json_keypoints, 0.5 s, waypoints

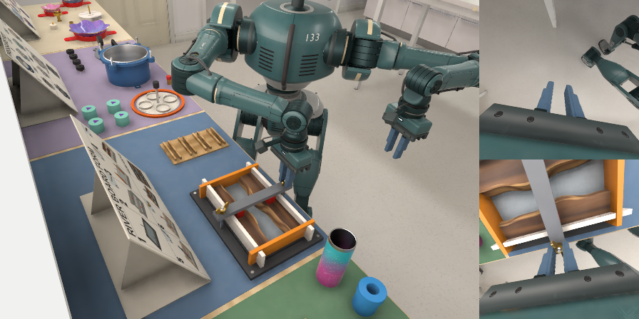R 433 59 92, -1 0 -100, -73 -68 0, 15. L 322 329 170, 0 0 -100, -82 -58 0, 22. Base. Camera 1130 55 733, -75 -14 -65, -22 97 5
{"right": {"points": [433.9, 58.8, 211.7, 446.1, 70.8, 91.6, 420.6, 47.2, 91.7]}, "left": {"points": [321.6, 329.4, 289.7, 304.8, 317.1, 169.6, 339.5, 341.6, 169.8]}, "base": [0.0, 0.0, 0.000]}

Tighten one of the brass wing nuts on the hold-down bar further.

{"right": {"points": [434.0, 58.7, 212.7, 441.4, 65.0, 92.7, 425.3, 53.0, 92.7]}, "left": {"points": [321.4, 329.6, 289.6, 304.5, 317.4, 169.5, 339.2, 341.8, 169.7]}}
